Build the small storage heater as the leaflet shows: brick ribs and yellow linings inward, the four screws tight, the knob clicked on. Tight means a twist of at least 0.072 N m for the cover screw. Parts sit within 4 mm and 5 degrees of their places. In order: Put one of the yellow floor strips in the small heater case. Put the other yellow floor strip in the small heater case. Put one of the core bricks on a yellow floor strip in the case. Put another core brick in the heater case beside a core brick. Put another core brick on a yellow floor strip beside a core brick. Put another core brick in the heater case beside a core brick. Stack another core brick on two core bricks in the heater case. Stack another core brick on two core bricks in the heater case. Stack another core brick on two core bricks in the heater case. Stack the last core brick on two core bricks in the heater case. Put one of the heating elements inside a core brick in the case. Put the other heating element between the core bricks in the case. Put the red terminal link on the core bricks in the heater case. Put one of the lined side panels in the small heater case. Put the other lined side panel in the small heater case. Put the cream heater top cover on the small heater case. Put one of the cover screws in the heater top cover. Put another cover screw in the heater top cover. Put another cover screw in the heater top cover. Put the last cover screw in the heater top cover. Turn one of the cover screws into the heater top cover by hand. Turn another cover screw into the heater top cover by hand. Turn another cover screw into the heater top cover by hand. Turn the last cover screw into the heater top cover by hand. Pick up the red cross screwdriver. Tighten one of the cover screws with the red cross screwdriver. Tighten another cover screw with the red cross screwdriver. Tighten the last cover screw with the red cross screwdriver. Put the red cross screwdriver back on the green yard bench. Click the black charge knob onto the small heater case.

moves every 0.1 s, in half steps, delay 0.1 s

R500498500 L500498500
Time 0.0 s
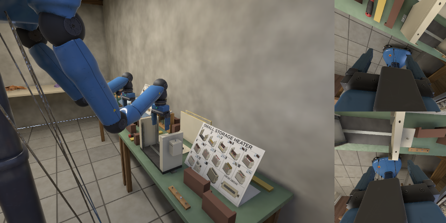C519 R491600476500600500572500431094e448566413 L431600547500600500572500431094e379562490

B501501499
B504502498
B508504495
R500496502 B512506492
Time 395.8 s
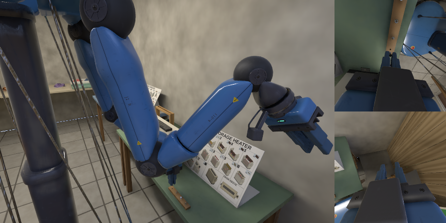C519 R589551337571570490531456416027e493568351 L508664439500600500415500447008e438567444

L498480500
hold
hold
hold
hold
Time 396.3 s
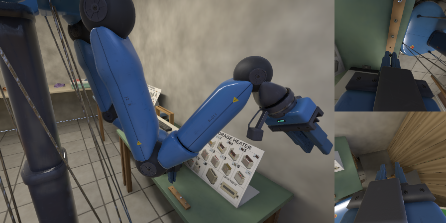C519 R589551337571570490531456416027e493568351 L508661439500600500415500447008e436568444

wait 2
L509480506500496500500
L521462516500490500500
L532438528500484500500
L538418539500480500500
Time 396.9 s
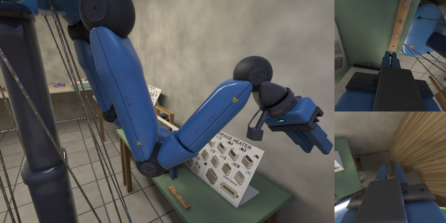C519 R589551337571570490531456416027e493568351 L511656441500600500418500443008e436567444

L535408546500478500500
L530406549500478500500
L522404551502476502500
L515404554502474502500
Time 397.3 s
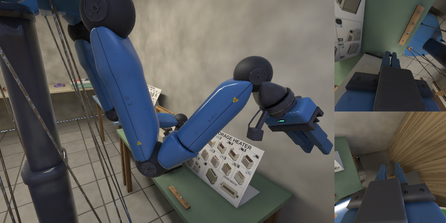C519 R589551337571570490531456416027e493568351 L518636452501600500429500430008e438567447

L507406560500474500500
L502410565500472500500
L498418572500466502500
L495424580500464502500
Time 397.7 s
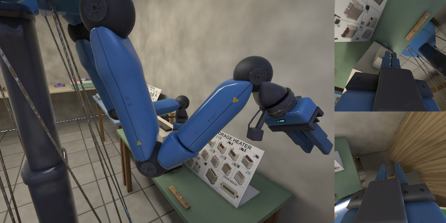C519 R589551337571570490531456416027e493568351 L520617465501600500445501416008e441566450

L490434585500462502500
L483442583500462502500
L484456564500470500500
L490472541502480500500
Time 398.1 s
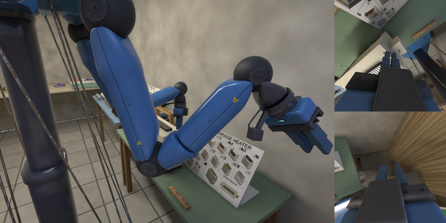C519 R589551337571570490531456416027e493568351 L517604483500600500471500404008e444564456

L496484519
hold
L500496500500500500500
L500496500
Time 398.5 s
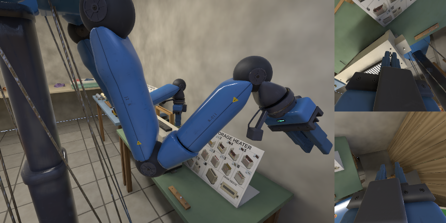C519 R589551337571570490531456416027e493568351 L516601487500600501477501403008e445564458

hold
hold
hold
hold
hold
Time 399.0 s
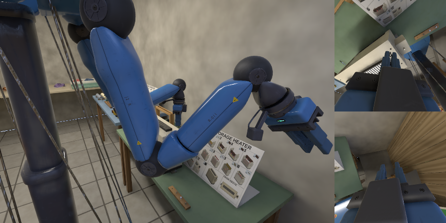C519 R589551337571570490531456416027e493568351 L516602487500600500477500403008e445564458

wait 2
L496506501
L494518499
L494524499
L496524499498500500500
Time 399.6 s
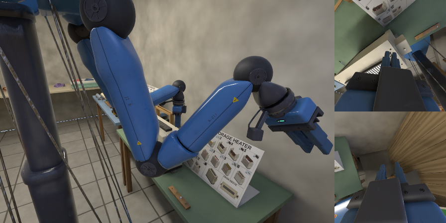C519 R589551337571570490531456416027e493568351 L516604487500600500477500403008e444564458

L498518500
L498508500
hold
hold
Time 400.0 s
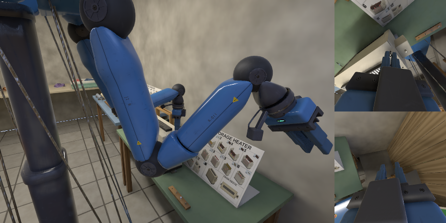C519 R589551337571570490531456416027e493568351 L515609487500600499477499403008e443565457

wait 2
L500496500
L500500500
L500504500
hold
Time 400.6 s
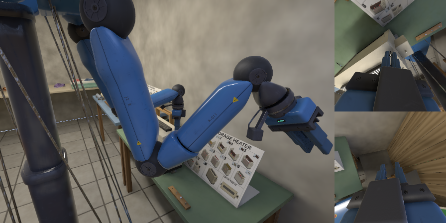C519 R589551337571570490531456416027e493568351 L515610487500600500477500403008e443565457

hold
hold
L500502500
L500508500
L500508500
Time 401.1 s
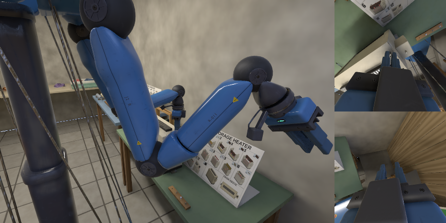C519 R589551337571570490531456416027e493568351 L515610487500600500477500403008e442565457

hold
hold
hold
L500504498
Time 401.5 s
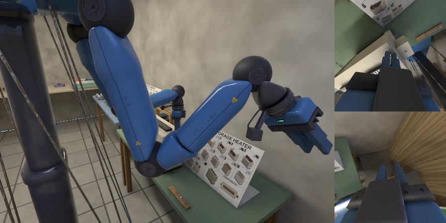C519 R589551337571570490531456416027e493568351 L515610487500600500477500403008e443565457

L502500498
hold
hold
L500496502
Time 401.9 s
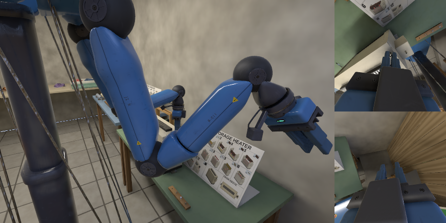C519 R589551337571570490531456416027e493568351 L516611487500600500477500403008e443565457

L500494502
hold
hold
hold
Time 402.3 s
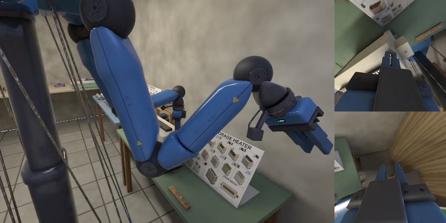C519 R589551337571570490531456416027e493568351 L516611487500600499477499403008e443565457

L500500500
L500504500
hold
hold
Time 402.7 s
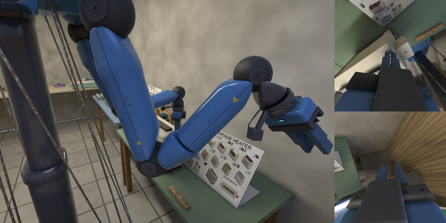C519 R589551337571570490531456416027e493568351 L516612487500600499477499403008e443565457

hold
L500494500502500500514
L500494500502500500509
L500494500500500500500
hold
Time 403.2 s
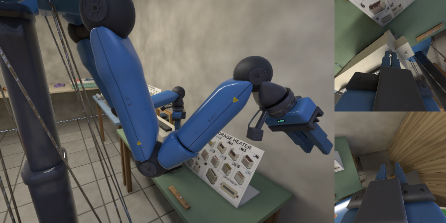C519 R589551337571570490531456416027e493568351 L516612487500600500477500403008e442565457

L498496500
hold
R502502508500498502500 L500490500
R508512521499494504500 L500476500
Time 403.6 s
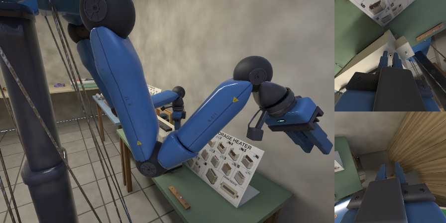C519 R589551337571570490531456416027e493568351 L515612487500600500477500403017e442565457

R514526542497488507500 L500466500
R518544564498480509500 L500464500
R517556578496476513504 L500472500
R514560585496474513500
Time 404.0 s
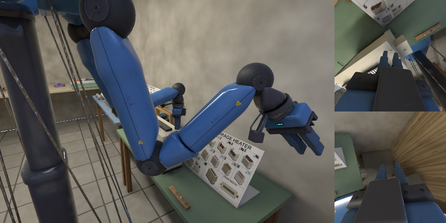C519 R592558346568573495541457420027e492568353 L516606487500600500477500403017e443565458

R510560586496474513500
R504562585496476513500
R498562584494476513500
R492562583494474511500
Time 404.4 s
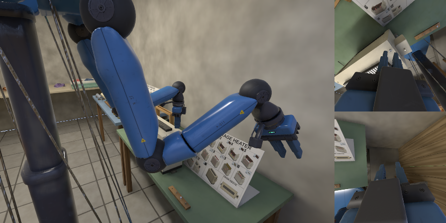C519 R595573365560580505560460431031e492568356 L516605487500600500477500403017e444564458

R485560582496474511500
R479562581496474511500
R475562580494474511500
R470562577494476511500
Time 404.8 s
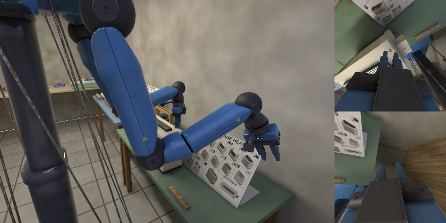C519 R592588384551585512575463446031e491568359 L516605487500600500477500403017e444564458

R465562574494476511504
R461564573494474511500
R456562570494474511500
R450562567492476510500
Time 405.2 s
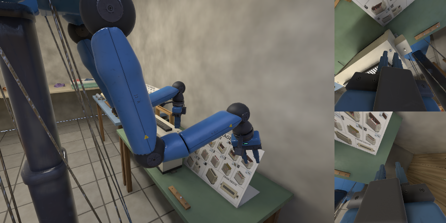C519 R585603401540590516587468463033e489568362 L516605487500600500477500403017e444564458

R445562564492474510500
R442562558494474509500
R439560554494474509500
R435560551492474510500
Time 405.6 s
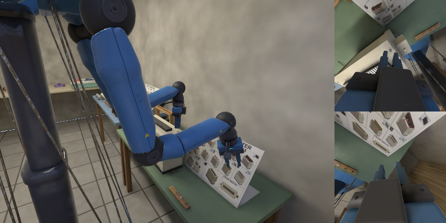C519 R573618415530594517595473483035e487568364 L516605487500600500477500403017e444564458

R431560546492474510500
R428562540492474510500
R424560537492474510504
R421560532490474510500
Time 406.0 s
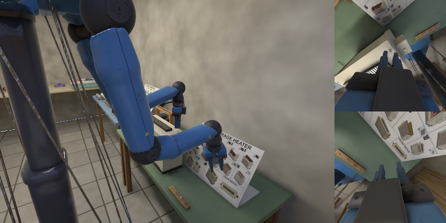C519 R560631424521597516598479501035e485568366 L516605487500600500477500403017e444564458

R419560524490474510500
R418558518491474508500
R415556512491474508500
R414556506489472508500
